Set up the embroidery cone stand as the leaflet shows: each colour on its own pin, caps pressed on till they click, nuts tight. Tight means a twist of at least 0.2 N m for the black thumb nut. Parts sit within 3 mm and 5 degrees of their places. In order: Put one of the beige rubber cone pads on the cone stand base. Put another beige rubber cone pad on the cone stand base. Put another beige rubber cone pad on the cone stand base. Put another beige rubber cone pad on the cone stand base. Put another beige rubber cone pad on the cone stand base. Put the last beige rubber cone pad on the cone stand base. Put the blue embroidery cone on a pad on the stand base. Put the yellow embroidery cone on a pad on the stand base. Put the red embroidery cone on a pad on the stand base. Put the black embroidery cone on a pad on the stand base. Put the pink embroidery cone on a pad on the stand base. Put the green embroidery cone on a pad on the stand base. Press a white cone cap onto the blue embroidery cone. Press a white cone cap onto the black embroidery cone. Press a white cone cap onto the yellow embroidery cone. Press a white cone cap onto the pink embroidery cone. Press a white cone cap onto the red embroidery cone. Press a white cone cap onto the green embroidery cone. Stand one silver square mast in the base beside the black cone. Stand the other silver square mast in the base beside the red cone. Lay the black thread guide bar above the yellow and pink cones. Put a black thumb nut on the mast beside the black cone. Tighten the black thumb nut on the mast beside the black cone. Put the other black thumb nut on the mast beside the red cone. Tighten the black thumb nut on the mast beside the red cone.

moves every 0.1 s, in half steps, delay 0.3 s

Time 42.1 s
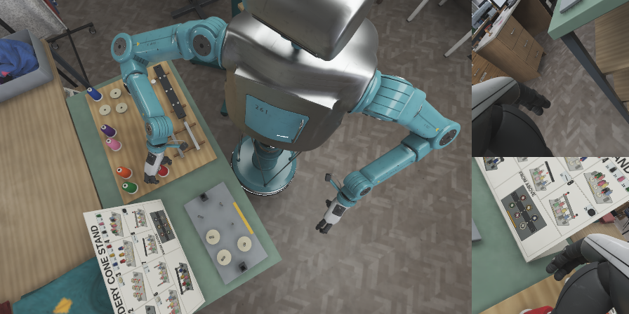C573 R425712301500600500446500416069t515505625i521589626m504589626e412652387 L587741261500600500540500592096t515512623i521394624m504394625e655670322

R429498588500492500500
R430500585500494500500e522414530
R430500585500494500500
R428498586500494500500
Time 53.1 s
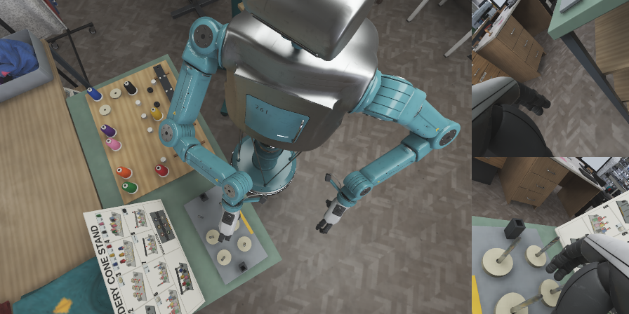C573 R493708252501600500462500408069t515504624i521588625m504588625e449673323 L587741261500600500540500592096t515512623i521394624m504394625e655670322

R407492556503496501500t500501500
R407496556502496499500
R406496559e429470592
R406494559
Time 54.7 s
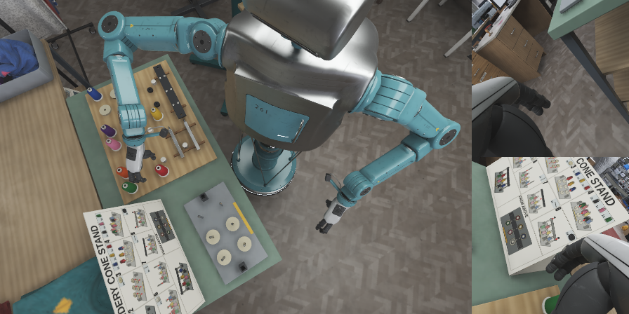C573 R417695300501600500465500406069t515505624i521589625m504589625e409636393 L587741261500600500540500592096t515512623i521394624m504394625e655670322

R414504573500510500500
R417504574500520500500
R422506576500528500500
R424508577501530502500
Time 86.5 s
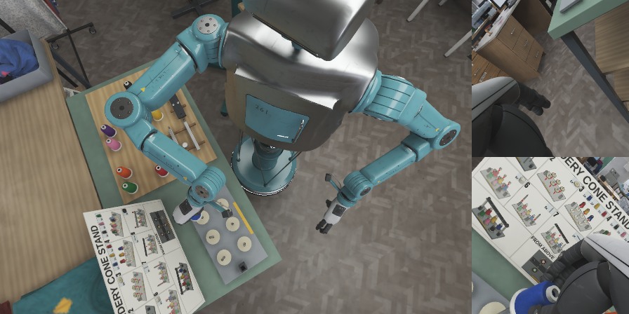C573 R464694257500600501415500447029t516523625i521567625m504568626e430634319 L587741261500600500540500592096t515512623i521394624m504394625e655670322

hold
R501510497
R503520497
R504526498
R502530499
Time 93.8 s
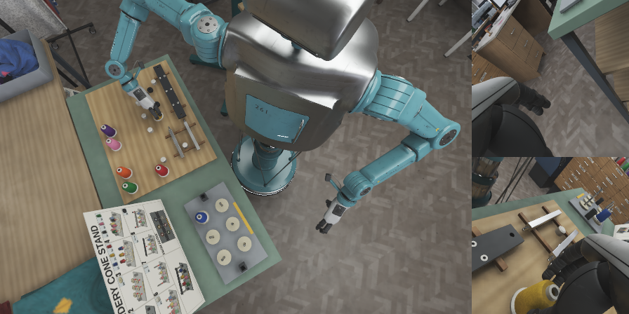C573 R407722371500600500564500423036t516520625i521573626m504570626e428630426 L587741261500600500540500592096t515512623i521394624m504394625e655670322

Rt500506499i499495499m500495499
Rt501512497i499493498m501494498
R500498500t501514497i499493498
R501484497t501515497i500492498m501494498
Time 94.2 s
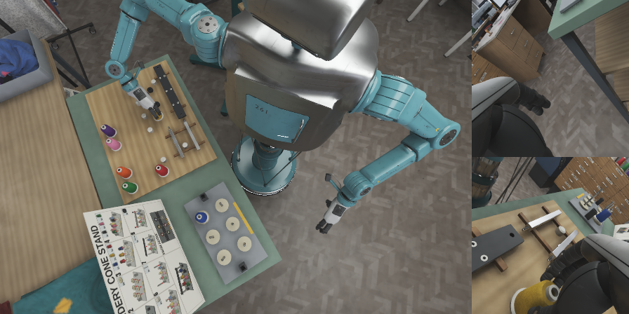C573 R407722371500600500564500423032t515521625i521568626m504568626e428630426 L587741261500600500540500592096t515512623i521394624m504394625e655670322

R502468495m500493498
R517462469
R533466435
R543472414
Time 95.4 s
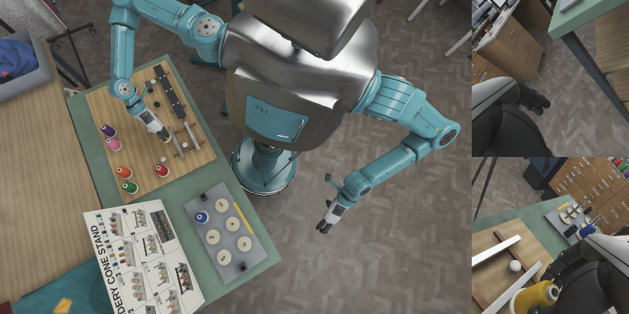C573 R425709337500600500564500423029t516523624i521567625m504567626e419627416 L587741261500600500540500592096t515512623i521394624m504394625e655670322

R552482405
R553482407
R553482407e479506407
R553482407e486502397
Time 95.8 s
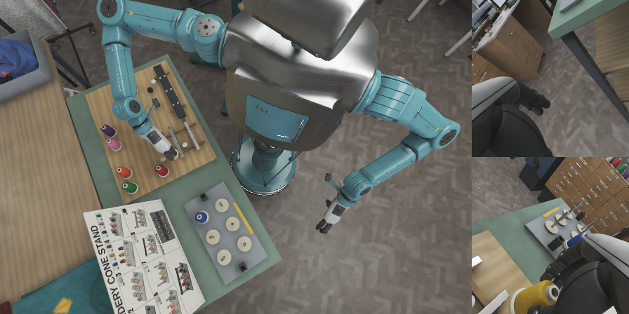C573 R435706316500600500564500423029t516523624i521567625m504567626e411630401 L587741261500600500540500592096t515512623i521394624m504394625e655670322

R553480407
R553480407
R550478404
R549478402
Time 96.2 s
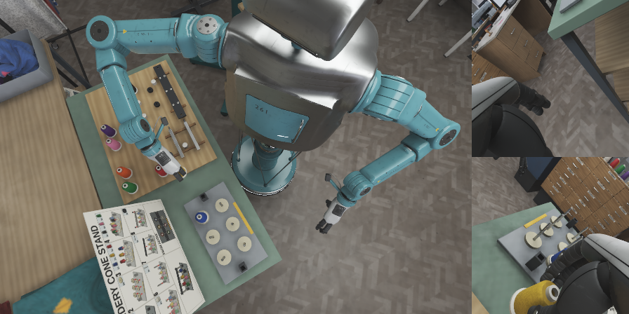C573 R445702299500600500564500423029t516523624i521567625m504567626e407632380 L587741261500600500540500592096t515512623i521394624m504394625e655670322

R550480404
R548480405e531492401
R549480407e537490405
R550480406e543494409
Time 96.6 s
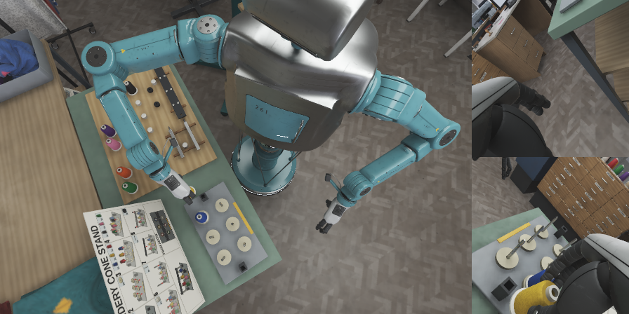C573 R457698276500600500564500423029t516523624i521567625m504567626e408632358 L587741261500600500540500592096t515512623i521394624m504394625e655670322

R552482405e552498410
R550486404e560500413
R548492409
R534510437
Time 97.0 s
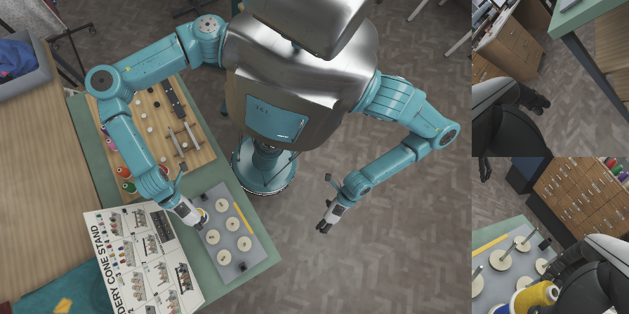C573 R467694256500600500564500423029t516523624i521567625m504567626e416631337 L587741261500600500540500592096t515512623i521394624m504394625e655670322

R517526469
R502524490
R499510498
hold
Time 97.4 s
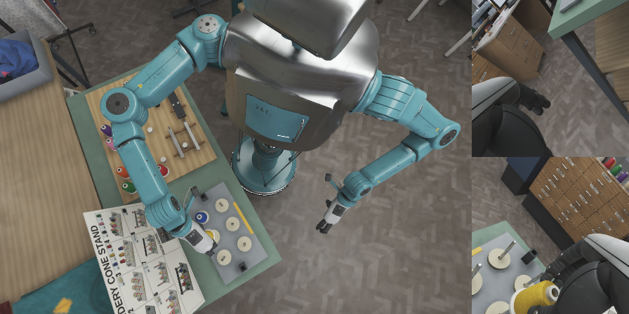C573 R476693240500600501564500423029t516523624i521567625m504567626e428632321 L587741261500600500540500592096t515512623i521394624m504394625e655670322

hold
R501510502
R502522504
R501528502
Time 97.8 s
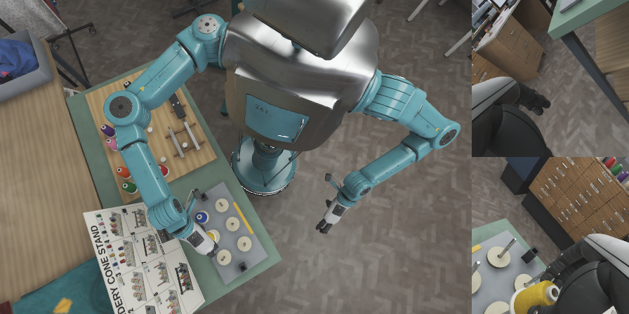C573 R476696239500600500564500423029t516523624i521567625m504567626e429634320 L587741261500600500540500592096t515512623i521394624m504394625e655670322

R500532500
R503544501
R503558503
R503566501t499514497e513532494
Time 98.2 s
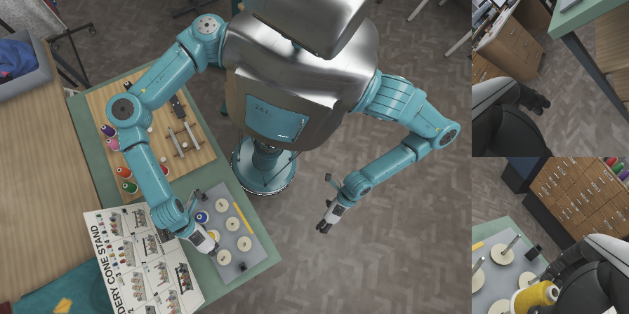C573 R476700239500600500564500423029t516523624i521567625m504567626e429636320 L587741261500600500540500592096t515512623i521394624m504394625e655670322

R500564500e515530494
R498550501
R498534501
R500518500
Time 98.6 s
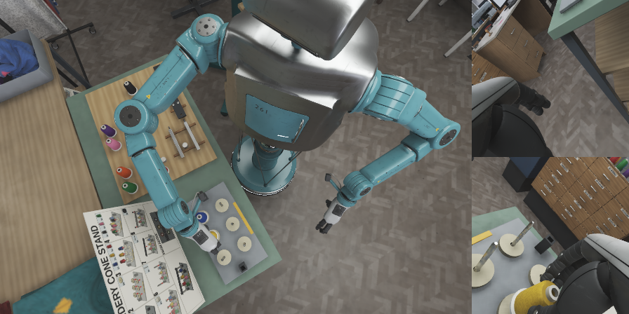C573 R477713240500600500564500423029t516523624i521567625m504567626e431642319 L587741261500600500540500592096t515512623i521394624m504394625e655670322

hold
hold
R500502500500502500500t500510498i499494498m500495498
R499500498500504500500t500503500i500498500m500498500
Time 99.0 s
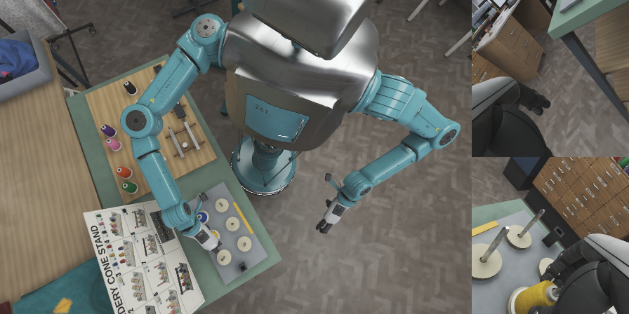C573 R477719240500600500564500423029t515523624i521566625m504567626e433647319 L587741262500600500540500592096t515512623i521394624m504394625e655670322

R499500498500506500500t500499500i500501500m500501500
R500498500t500499500i500502500m500502500
R498484501500504500500t500499500i500502500m500502500
R498464501t500498500i500503500m500503500
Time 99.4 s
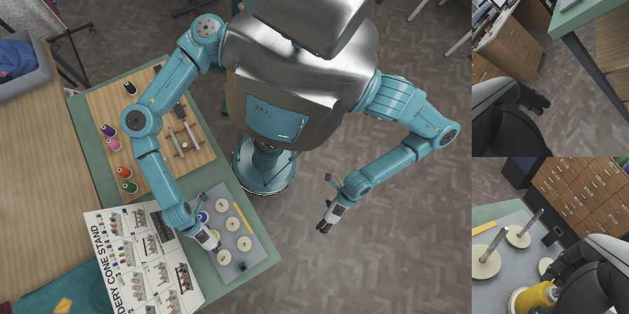C573 R477719240500600500563500422030t515522625i521566625m503567626e433646319 L587741262500600500540500592096t515512623i521394624m504394625e655670322

R497442503t500495500i500507500m500507500
R493432510500504500500t500490500i500512500m500512500
R471442533502514499500t500490500i500512500m501512500e457448532
R448460560502526499500t500494500e440452557
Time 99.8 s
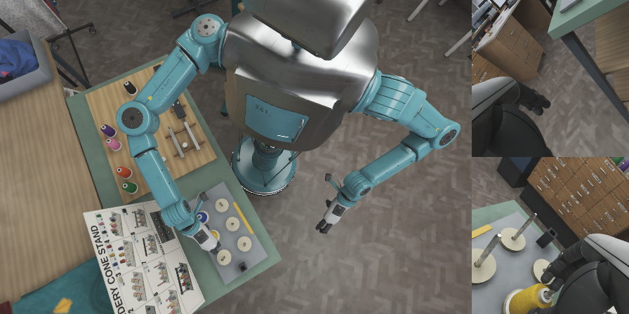C573 R476714240500600499561500421036t515519625i521570625m503570626e432644319 L587741261500600500540500592096t515512623i521394624m504394625e655670322

R433484577500530500500i500504500m500504499e435470576
R429502583500528500500m500501499e441488585
R429512583502526499500e448496590
R428512584502526499500
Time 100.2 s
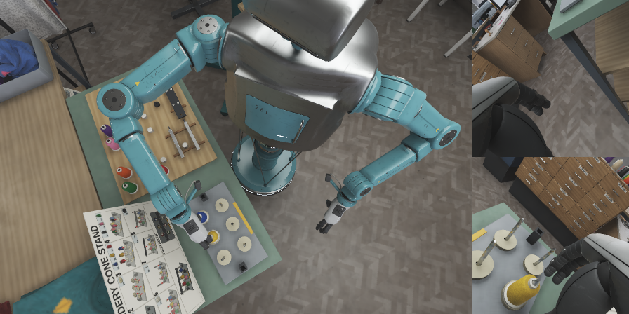C573 R469703249500600500550500413058t515510625i521582625m504583626e423634326 L587741261500600500540500592096t515512623i521394624m504394625e655670322

R428510584502526499500
R428508584502524499500
R428508580500524500500
R426510580501526502500
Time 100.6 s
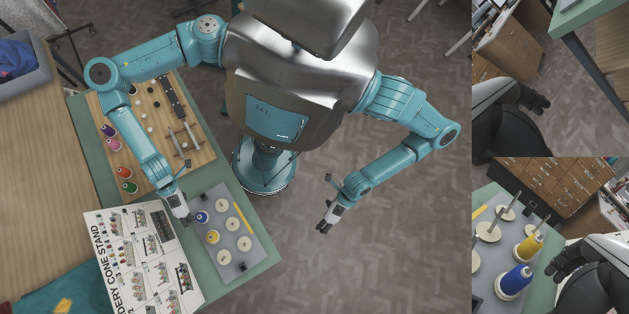C573 R454705266500600499532499405059t515510625i521583625m504583625e412633346 L587741261500600500540500592096t515512623i521394624m504394625e655670322

R424512581503526501500
R424512581502526499500
R426512580502526499500
R432512578500524500500
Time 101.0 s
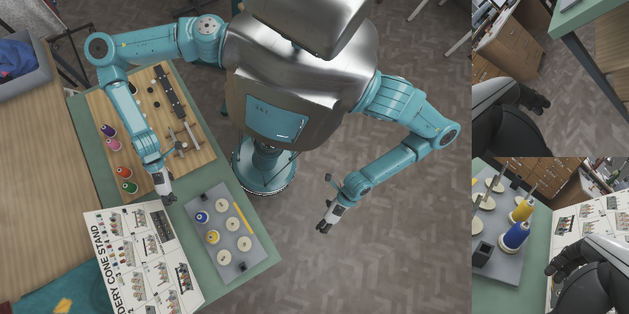C573 R438707284500600499514499401059t515510625i521583625m504583625e407634368 L587741261500600500540500592096t515512623i521394624m504394625e655670322

R447508563500518500500
R466504541500512500500
R483502521
R494502507503504501500
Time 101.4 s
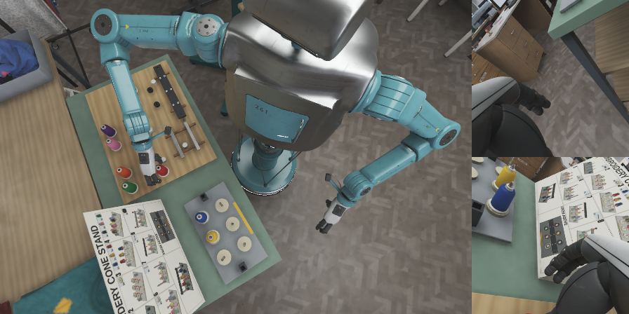C573 R423709301500600499496499400059t515510625i521583625m504583625e408633388 L587741262500600500540500592096t515512623i521394624m504394625e655670322

hold
R501500497500500500500
hold
R500500500
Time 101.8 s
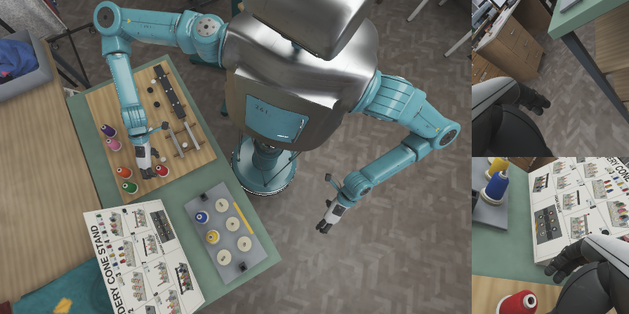C573 R420710305500600500491500400059t515510625i521583625m504583625e409632394 L587741261500600500540500592096t515512623i521394624m504394625e655670322

R500502500
R501514502
R503526501
R502542499
R500550500
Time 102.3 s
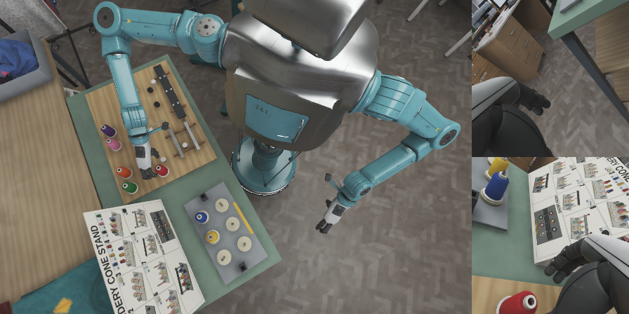C573 R420710305500600500491500400059t515510625i521583625m504583625e409632394 L587741261500600500540500592096t515512623i521394624m504394625e655670322

R500544500
R500532500
R500516500
R500506500
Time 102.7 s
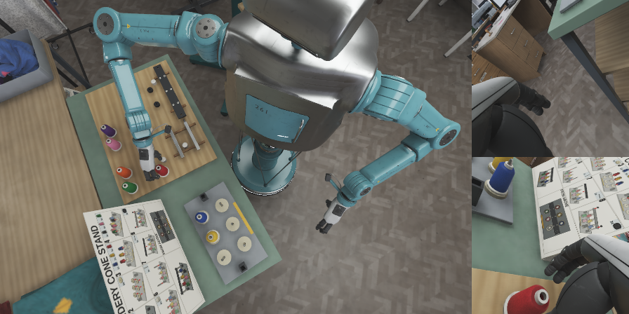C573 R420718305500600500492500400059t515510625i521583625m504583625e408634391 L587741261500600500540500592096t515512623i521394624m504394625e655670322

R500500500
hold
Rt500502500i500497500m500497500
Rt500508500i500492500m500492500
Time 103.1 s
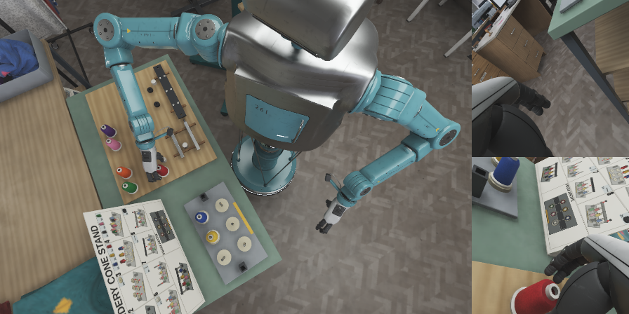C573 R420722305500600500492500400059t515510625i521583625m504583625e408635389 L587741261500600500540500592096t515512623i521394624m504394625e655670322

Rt500512500i500488500m500488500
Rt500511500i500488500m500488500
Rt500511500i500488500m500488500
Rt500511500i500494500m500495500
Rt500500499i500499500m500500499
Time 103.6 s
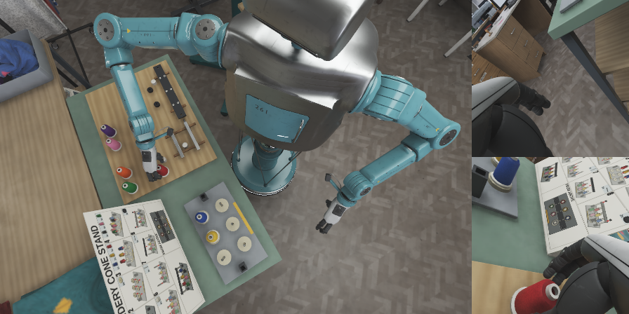C573 R420722305500600500492500400045t515516625i521576626m504576625e408635389 L587741261500600500540500592096t515512623i521394624m504394625e655670322

Rt501505498i499497499m500499499
Rt501510497i499493498m500497499
Rt501513497i499491497m500496499
R500496500
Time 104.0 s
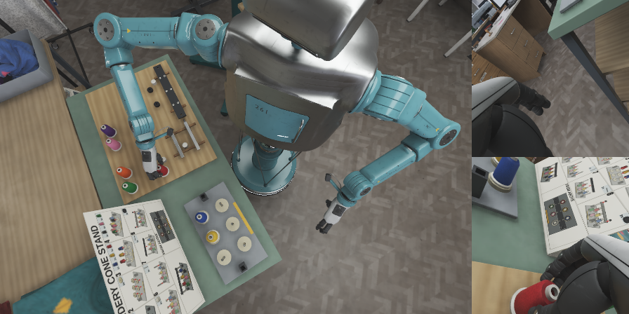C573 R420722305500600500491500400032t515522625i522569626m504569626e408635389 L587741261500600500540500592096t515512623i521394624m504394625e655670322

R501480502t501513497i500491498m500495499
R500460500
R505434491t500509498i500494499m500497499
R513416479
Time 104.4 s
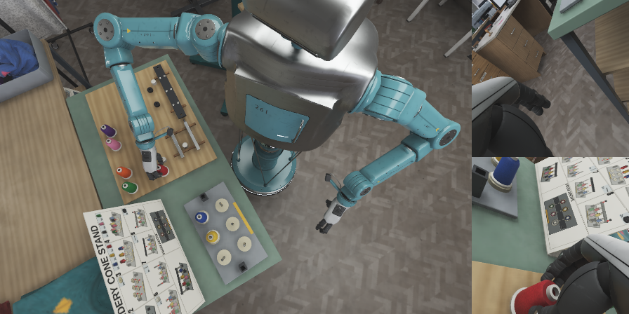C573 R420722305500600500492500400030t515523624i521568625m504568625e408635389 L587741261500600500540500592096t515512623i521394624m504394625e655670322

R528418455e493484479
R541432434e488486442
R554456419e488494412
R566476417
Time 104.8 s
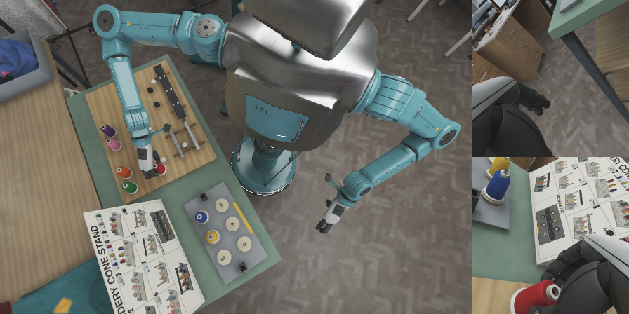C573 R422709303500600500491500400030t515523624i521568625m504568625e409632392 L587741262500600500540500592096t515512623i521394624m504394625e655670322

R570486415
R571488412
R573490413
R574492415
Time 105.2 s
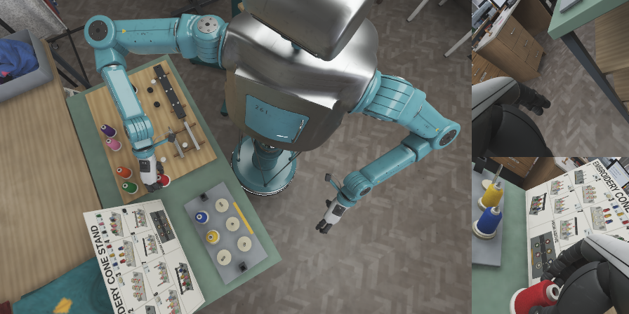C573 R432699287500600500491500400030t515523624i521568625m504568625e406631376 L587741261500600500540500592096t515512623i521394624m504394625e655670322

R573492418e534500393
R571488419t501510498i499493498m501496499e538494403
R571488419t501512498i499492498m501495499e546496406
R571490417t501513498i499491498
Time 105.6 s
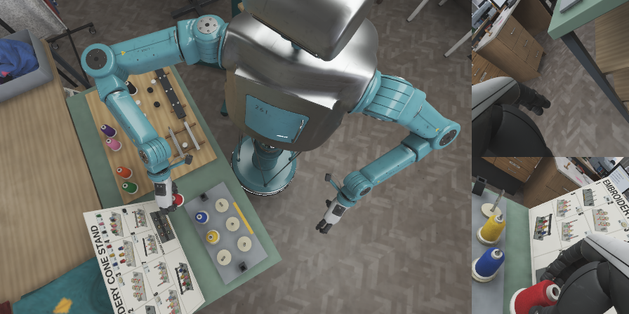C573 R448697269500600500491500400030t515523624i521568625m504568625e409632352 L587741261500600500540500592096t515512623i521394624m504394625e655670322

R572488414
R572486416t501513497
R573486418
R570488419e580496428
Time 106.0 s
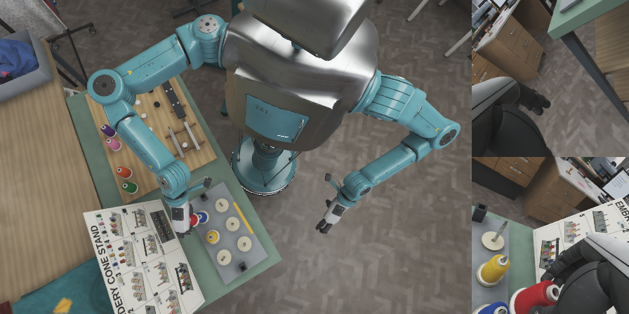C573 R463695251500600500491500400030t515523624i521567625m504568625e419632331 L587741262500600500540500592096t515512623i521394624m504394625e655670322

R568494420e585496434
R565500424
R547516447
R524528474
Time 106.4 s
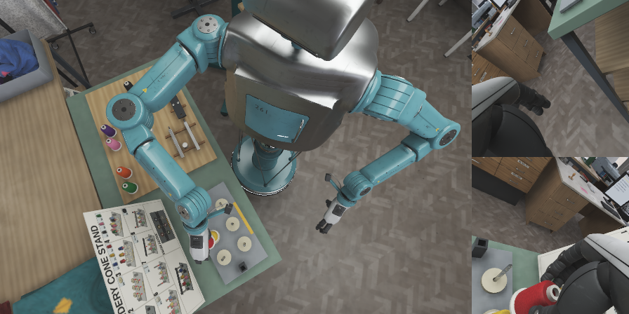C573 R478692233500600501491501400030t515523624i521567625m504568625e435632315 L587741261500600500540500592096t515512623i521394624m504394625e655670322

R504522494
R499508498t501509499i500494499m500496499
hold
hold
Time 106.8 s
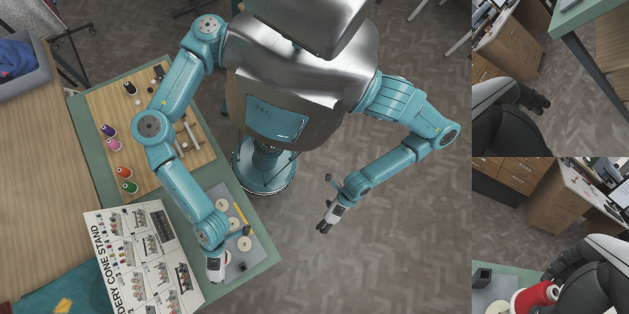C573 R488694222500600501491501400030t515523624i521567625m504568625e449634306 L587741261500600500540500592096t515512623i521394624m504394625e655670322

R499510498
R498522496
R501530497
R502532499
